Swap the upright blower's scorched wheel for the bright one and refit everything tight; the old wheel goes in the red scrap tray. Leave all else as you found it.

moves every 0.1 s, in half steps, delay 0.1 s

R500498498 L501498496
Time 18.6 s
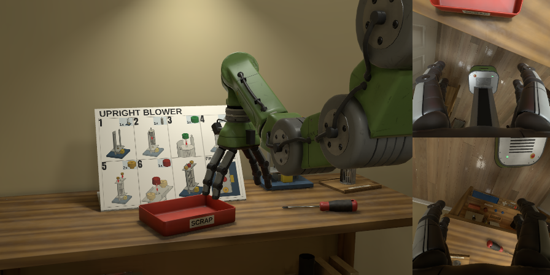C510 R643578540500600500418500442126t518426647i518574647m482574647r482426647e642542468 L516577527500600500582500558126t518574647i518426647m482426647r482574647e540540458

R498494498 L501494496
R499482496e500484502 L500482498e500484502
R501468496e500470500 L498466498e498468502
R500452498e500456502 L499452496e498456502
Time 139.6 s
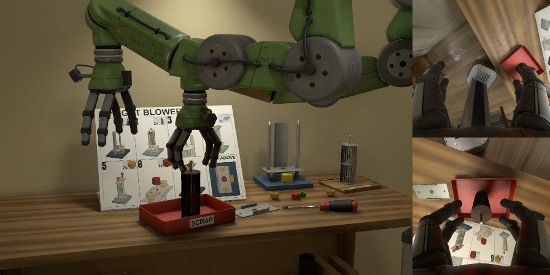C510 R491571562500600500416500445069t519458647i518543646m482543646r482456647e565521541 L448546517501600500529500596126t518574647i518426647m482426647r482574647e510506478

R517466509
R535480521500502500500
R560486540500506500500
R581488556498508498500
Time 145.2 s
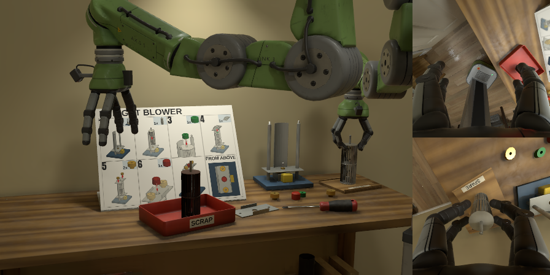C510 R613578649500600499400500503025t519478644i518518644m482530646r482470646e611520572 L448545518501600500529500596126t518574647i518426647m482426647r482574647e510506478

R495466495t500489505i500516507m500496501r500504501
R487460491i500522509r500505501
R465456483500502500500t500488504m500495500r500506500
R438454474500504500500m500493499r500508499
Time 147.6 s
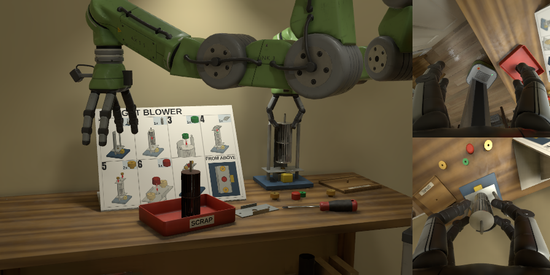C510 R560560650500600500401500512036t519474647i518526647m482530647r482470647e589512579 L448545518501600500529500596126t518574647i518426647m482426647r482574647e510506478

hold
Rm500476493r500523493
R500498498m500475492
Rr500524493
R498498500m500474492r500525492
Rm500473491
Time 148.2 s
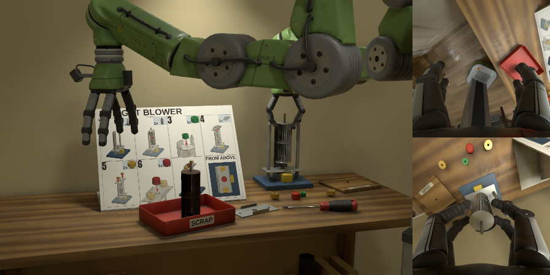C510 R560561650500600500401500512036t519474647i518526647m482530647r482470647e589512579 L448545518501600500529500596126t518574647i518426647m482426647r482574647e510506478

Rr500526492
Rm500472491
Rr500527491
Rm500471490
Rm500470490r500528491
Rr500529490
Rm500469489
Rr500530490
Rm500468489
Rm500468488r500531489
R500502498m500467488
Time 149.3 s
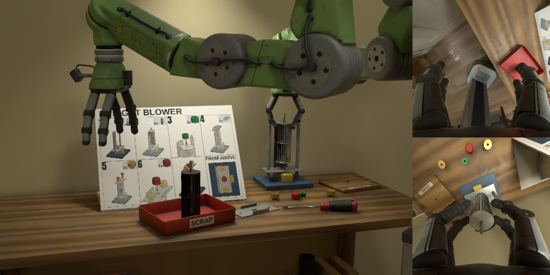C510 R560561650500600500401500512036t519474647i518526647m482530647r482470647e589512580 L448545518501600500529500596126t518574647i518426647m482426647r482574647e510506478

R501508496r500532489
R501508496m500466487r500533488
R500508498
R500508498m500465487r500534488
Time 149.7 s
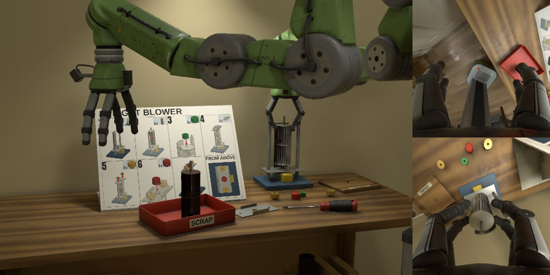C510 R560562650500600500401500512036t519474647i518526647m482529647r482471647e589512579 L448545518501600500529500596126t518574647i518426647m482426647r482574647e510506478

R503508496m500465486r500534487
R503508496m500464486r500535487
R500508498
R500504498m500463485r500536486
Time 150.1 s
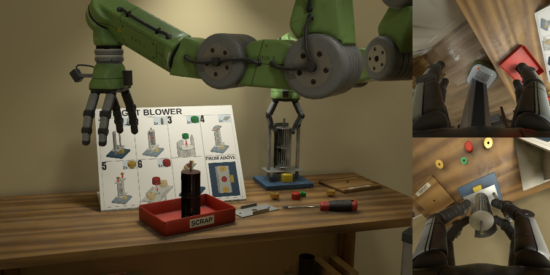C510 R560565650500600500401500512036t519474647i518526647m482529647r482471647e589514579 L448545518501600500529500596126t518574647i518426647m482426647r482574647e510506478

hold
Rm500462485r500537486
Rm500462484
Rm500461484r500538485
hold
Rt500503500i500497500m500478493r500521494
Ri500496499m500489497r500511497
Rt500505499i500491498m500488497r500512497
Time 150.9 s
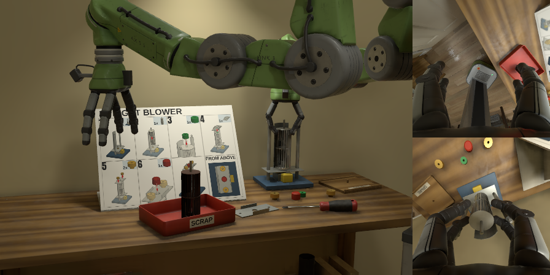C510 R560565650500600500401500512033t519475647i518525647m482529647r482470647e589514579 L448545518501600500529500596126t518574647i518426647m482426647r482574647e510506478

Rt500507497i500488496m500483495r500517495
Rt500507498i500490497r500517496
hold
Rt500501500m500483496
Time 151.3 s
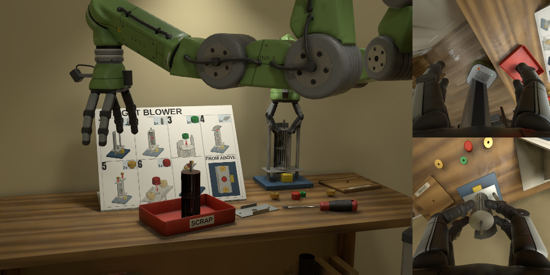C510 R560565650500600500401500512014t519483644i518513643m482530647r482470647e589514579 L448545518501600500529500596126t518574647i518426647m482426647r482574647e510506478

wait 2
Rt500498500i500503500m500486496r500515496
Rt500490502i500512503m500495499r500505499
Rt500481503i500523504m500505500r500495500
Rt500481502i500523503m500509500r500491500
Ri500516501m500509499r500491499
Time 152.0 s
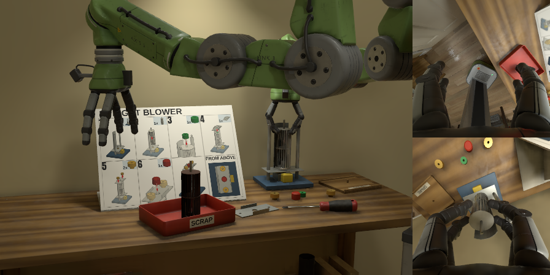C510 R560565650500600500401500512034t519473646i518523646m482531647r482468647e589514579 L448545518501600500529500596126t518574647i518426647m482426647r482574647e510506478

R500496498r500494500
R500484498m500502500r500498500
R501470496
R501458496r500501500
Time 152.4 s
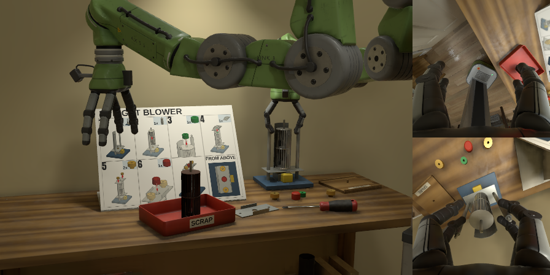C510 R560564650500600500401500512061t519461647i518538647m482540646r482460647e589513579 L448545518501600500529500596126t518574647i518426647m482426647r482574647e510506478

R501452496
R503452496
R506458491500502498500
R512470478504506499500
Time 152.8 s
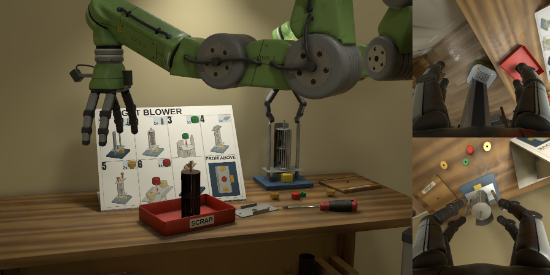C510 R560555650500600500401500512061t519461647i518539647m482539647r482461647e589509580 L448545518501600500529500596126t518574647i518426647m482426647r482574647e510506478

R520486459506508499500
R530496441509512498500
R534502429513518496500
R531514435515518497500e525536423
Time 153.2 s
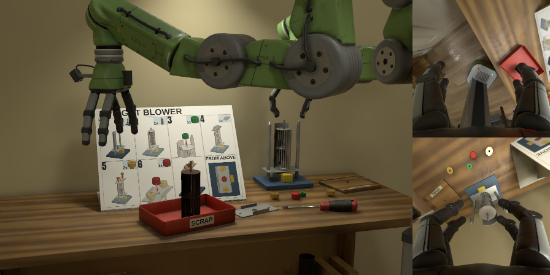C510 R564551642501600505402500518062t519461647i518539647m482539647r482461647e592511571 L448545518501600500529500596126t518574647i518426647m482426647r482574647e510506478

R527528446513518496500
R523550456513522494500
R519570463518526491500
R514588470522530490500
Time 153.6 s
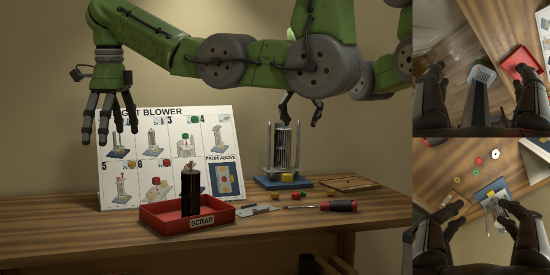C510 R571559630506598518406500535062t519461647i518539647m482539647r482461647e598525551 L448545517501600500529500596126t518574647i518426647m482426647r482574647e510506478

R509602475525534488500
R506608481523534486500
R503606484521532486500
R502592490516524489500
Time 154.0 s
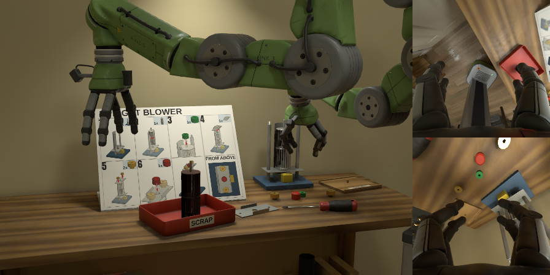C510 R573578626520593530416501555062t519461647i518539647m482539647r482461647e600535543 L448545518501600500529500596126t518574647i518426647m482426647r482574647e510506478

R501574496512516492500
R502552498507510495500
R502532498504504499500
R503516496
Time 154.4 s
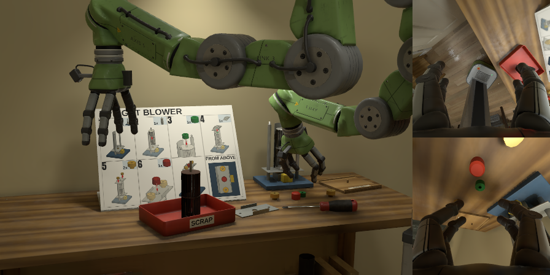C510 R573596625531588534425501566062t519461647i518539647m482539647r482461647e600540541 L448546518501600500529500596126t518574647i518426647m482426647r482574647e510506478

hold
hold
hold
R501510496t500503500i500497500m500497500r500503500
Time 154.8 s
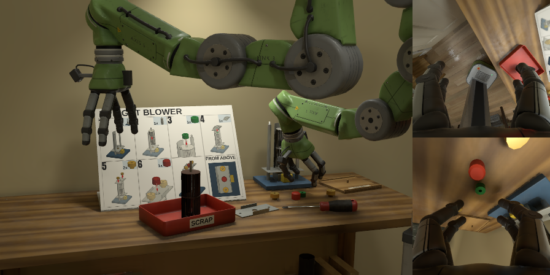C510 R573597625531588535425500566062t519461647i518539647m482539647r482461647e600540541 L448545517501600500529500596126t518574647i518426647m482426647r482574647e510506478

R501522494t500509500i500492500m500492500r500508500
R501528496t500512500i500488500m500488500r500512500
R502530498t500511500i500488500m500488500r500512500
R502526498t500504499i500495499m500495499r500505499
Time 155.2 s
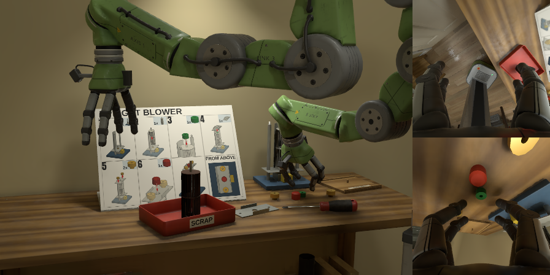C510 R573601624531588535425500566047t519469647i518532647m482533647r482468647e600541541 L448545518501600500529500596126t518574647i518426647m482426647r482574647e510506478

R503520496t500507498i500490498m500490498r500510498
R502508498t500501500i500499500m500499500r500501500
Rt500504499i500495499m500495499r500505499
Rt500498501i500502501m500501501r500499501
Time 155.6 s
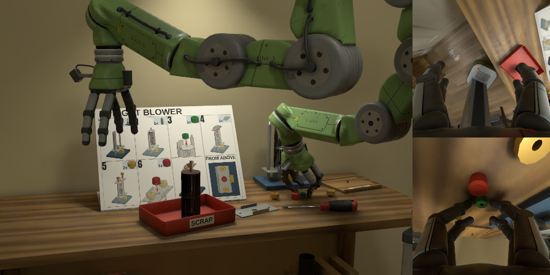C510 R573606624531588535425500566029t519477646i518522646m482523646r482477646e600542541 L448545518501600500529500596126t518574647i518426647m482426647r482574647e510506478

Rt500499501i500501501
R500500500
hold
Rt500503500i500497500m500497500r500503500
Rt500509500i500492500m500492500r500508500
R500500500t500503499i500497499m500497499r500503499
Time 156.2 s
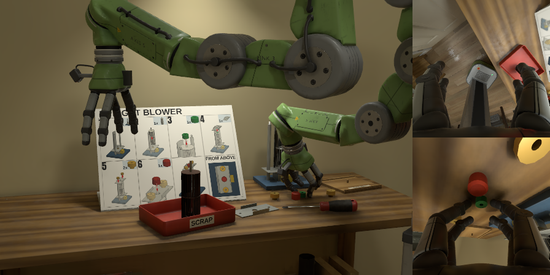C510 R573606624531588535425500566029t518477647i518522647m482522647r482478647e600542541 L448545517501600500529500596126t518574647i518426647m482426647r482574647e510506478

Rt500506498i500491498m500492498r500508498
Rt500506498i500492498m500492498r500508498
hold
R502496500m500496499r500504499
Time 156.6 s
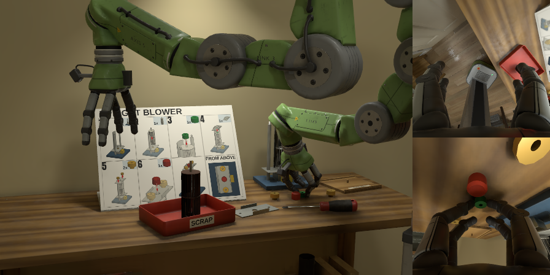C510 R573606624531588535425500566018t518482646i518517646m482515645r482485645e600542541 L448545518501600500529500596126t518574647i518426647m482426647r482574647e510506478

R502484500i500493498r500502499
R502466498
R500440498500494500500m500499500
R500418500500488500500t500505498i500492497m500498499
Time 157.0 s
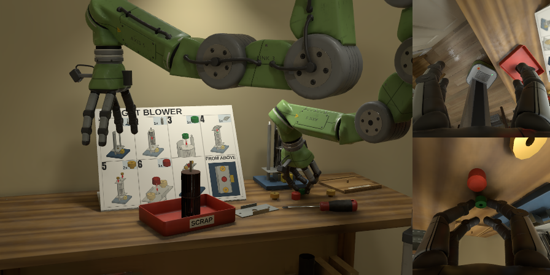C510 R573602624531588535425500566018t518483646i518517646m482511644r482489644e600541541 L448545518501600500529500596126t518574647i518426647m482426647r482574647e510506478

R499400506500484500500t500507498i500491497m500497499r500503499
R498390510500478500500t500508497i500489496m500496498r500504498e499470504
R497388516500476498500t500509497i500487495m500495498r500506498e494466509
R494396519500476498500t500510496i500486494m500495498r500505498e491468517
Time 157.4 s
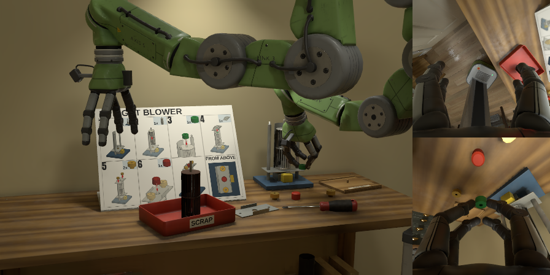C510 R572582626525588539417499556017t518483646i518516646m482508643r482492643e602537540 L448545517501600500529500596126t518574647i518426647m482426647r482574647e510506478

R491408525498478498500t500511496i500484494m500494498r500506498
R490420529498480500500
R489430537500482500500t500509497i500487495m500498499r500502499
R490438543500482500500t500505498i500492497m500503501r500497501
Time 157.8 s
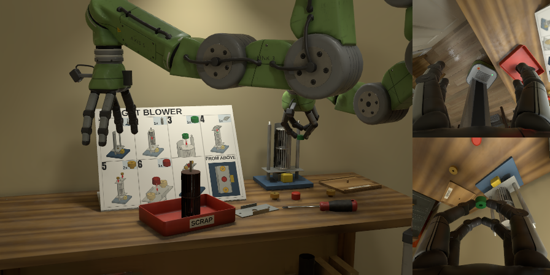C510 R570561631519589542409500541016t518484646i518516646m482506643r482494642e599531544 L448545517501600500529500596126t518574647i518426647m482426647r482574647e510506478

R486448550500482500500t500504499i500494499m500504502r500496502
R483460556500484500500i500494498
R482472562502486500500
R482484564502486500500t500506498i500492497m500499499r500501499
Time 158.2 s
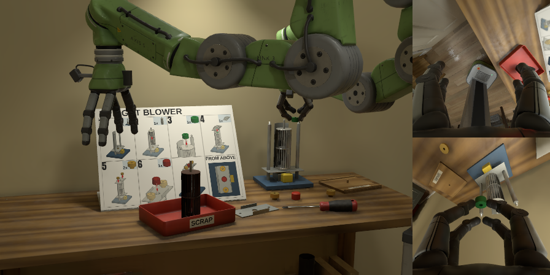C510 R566549644513589544404500527018t518483647i518516646m482510644r482490644e593524557 L448545517501600500529500596126t518574647i518426647m482426647r482574647e510506478

R482494562502488500500t500507497i500490496m500497498r500503498
R484500554502492500500t500509497i500489496m500496498r500504498
R492508533502494500500t500509496i500487495m500495498r500505498
R498514512t500510496i500485494m500495498r500505498
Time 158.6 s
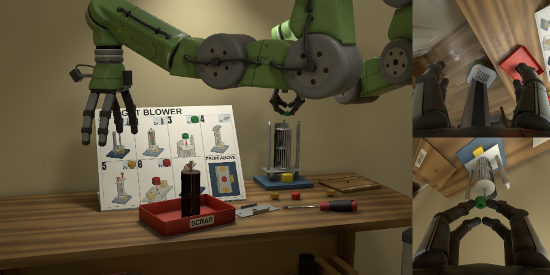C510 R562548656510589545402501521017t518483646i518516646m482508643r482493643e590522564 L448545518501600500529500596126t518574647i518426647m482426647r482574647e510506478

R500510498t500509497i500487495m500497499r500503499
R501502496t500505498i500492497m500502501r500498501
Rt500504499i500494498m500504502r500496502
hold
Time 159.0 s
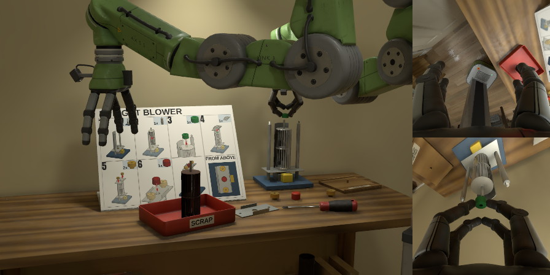C510 R562550658509588546402500519017t518483646i518516646m482508643r482493643e590523565 L448545517501600500529500596126t518574647i518426647m482426647r482574647e510506478

hold
R499500496t500505498m500501500
R495500493
hold
